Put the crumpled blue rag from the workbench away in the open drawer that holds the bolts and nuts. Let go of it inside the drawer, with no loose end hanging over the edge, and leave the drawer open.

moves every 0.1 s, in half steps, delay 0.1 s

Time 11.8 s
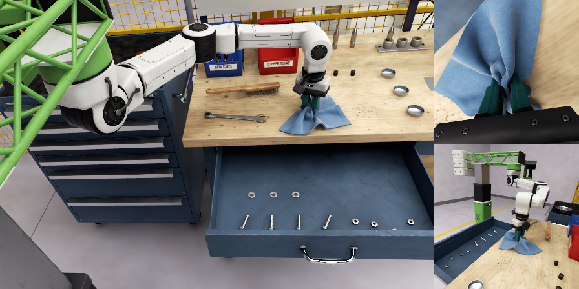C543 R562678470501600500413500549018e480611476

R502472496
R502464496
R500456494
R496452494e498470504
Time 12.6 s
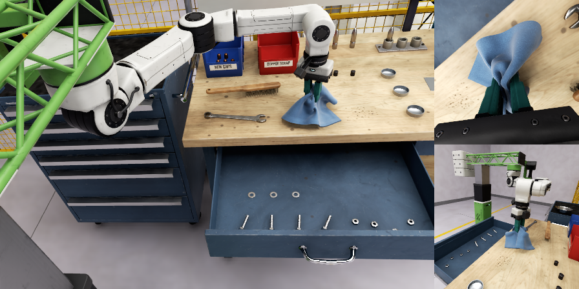C543 R562663468501600499413501549018e479603476

R500446496
R500448496e502466496
R500450494
R500452494
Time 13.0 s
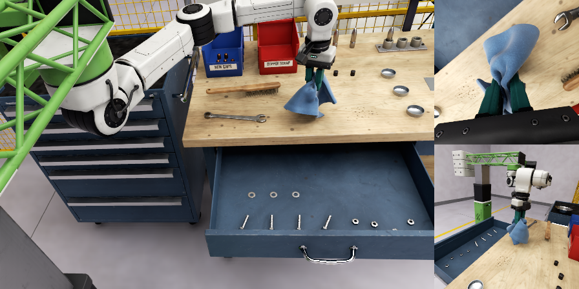C543 R562651467501600499413501549018e480596476

R500458494
R502462498
R502468498
R502474498
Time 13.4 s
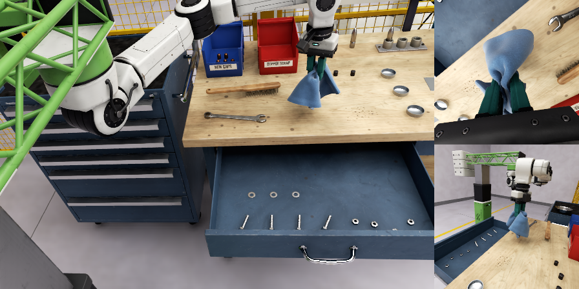C543 R562642466501600499413501549018e480592475

R502480498
R500488498
hold
R500498500
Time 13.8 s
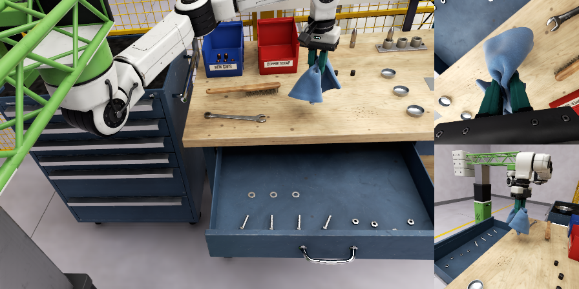C543 R562638465501600499413501549018e481590474

hold
hold
hold
hold
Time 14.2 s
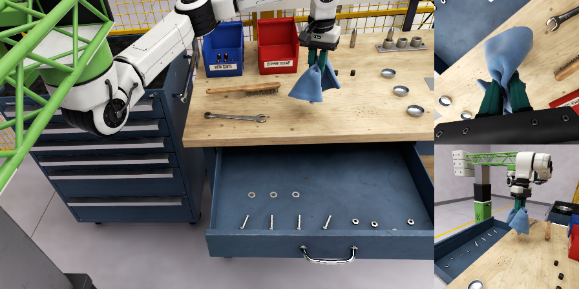C543 R562638466501600499413501549018e481589474

hold
hold
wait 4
R500500496
R502498492
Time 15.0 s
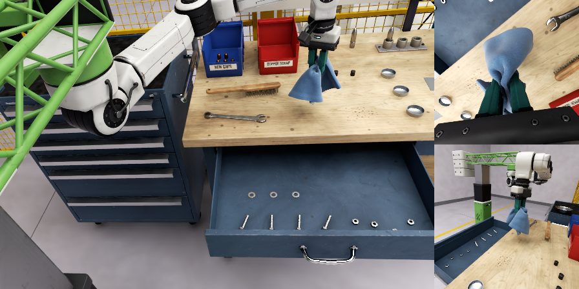C543 R562638465501600499413501549018e481589474

R505496488
R507496484500502500500
R511496478
R513496471
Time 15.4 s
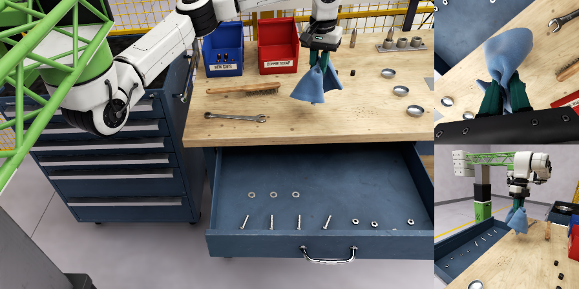C543 R563637463501600499413501550018e482589473

R518496463500502500500
R520496457
R522496451500502500500
R522498447500504500500
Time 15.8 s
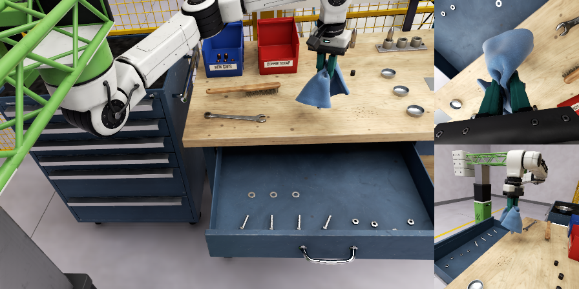C543 R567637456500600499414501551018e486589469

R525500443500504500500e529496471
R529502439500504500500
R529502435
R527506433500504500500
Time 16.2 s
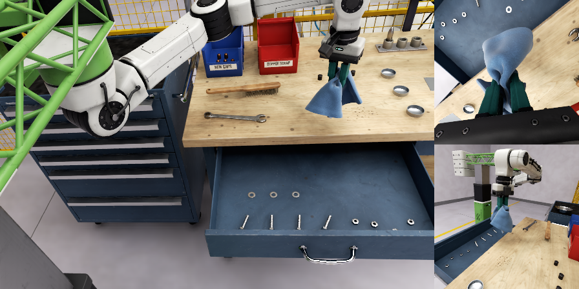C543 R572637444500600499415501553017e493589463

R529512435
R531520435500504500500
R529530437500506500500e534510457
R527538441
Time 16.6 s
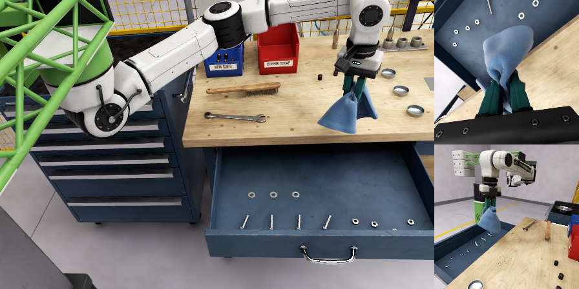C543 R579639429500600499417500555017e501591454

R522548449500504498500
R516558459500506500500
R511564468
R507570474500504500500
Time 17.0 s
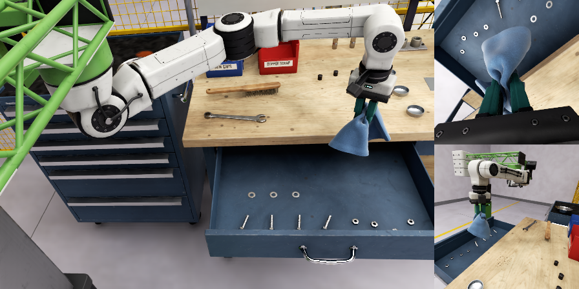C543 R583650418500600499419500558017e506596447

R503570482500504498500
R500568490500504498500e502530496
R500564496500504500500
R502560496500504500500
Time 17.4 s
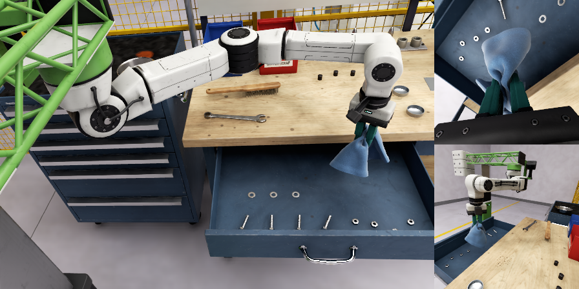C543 R584665414500600499420501560017e508604445

R502556496500504500500
R502546498
R502542498500504500500
R502538500
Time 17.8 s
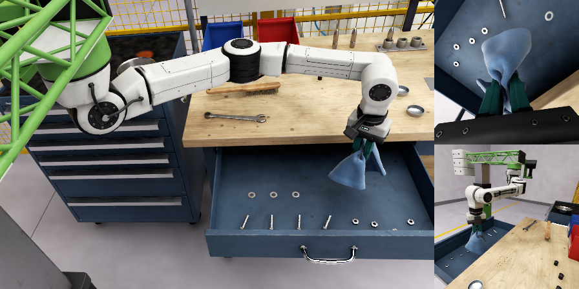C543 R585677414500600499421500562017e508611443

R500528500
R498522500
R498516498500502500500
R500510498
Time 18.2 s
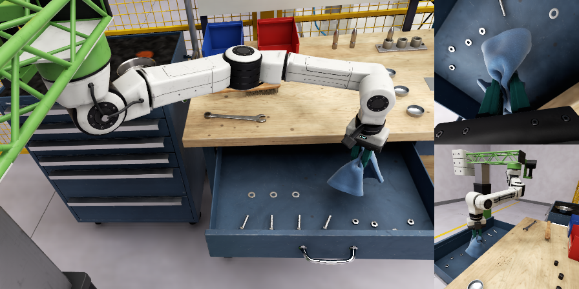C543 R585684414500600499422500563017e508615442

R500502498
hold
hold
hold
